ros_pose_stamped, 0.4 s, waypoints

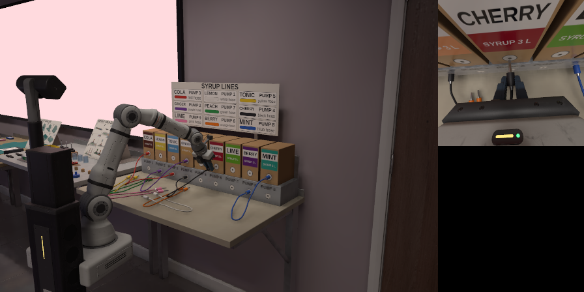R 643 -242 139, 54 -10 -84, -19 -98 0, 17. Base. Camera -1031 -1123 639, 88 43 -20, 44 -90 0
pose: {position: {x: 0.6431, y: -0.2421, z: 0.1388}, orientation: {x: 0.954, y: -0.093, z: 0.284, w: 0.027}}
gripper: {position: 0.0165}
base: {forward: 0.0000, left: 0.0000, turn_left: 0.000}

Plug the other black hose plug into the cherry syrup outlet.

pose: {position: {x: 0.6532, y: -0.2449, z: 0.1390}, orientation: {x: 0.954, y: -0.093, z: 0.284, w: 0.027}}
gripper: {position: 0.0002}
base: {forward: 0.0001, left: 0.0000, turn_left: 0.000}
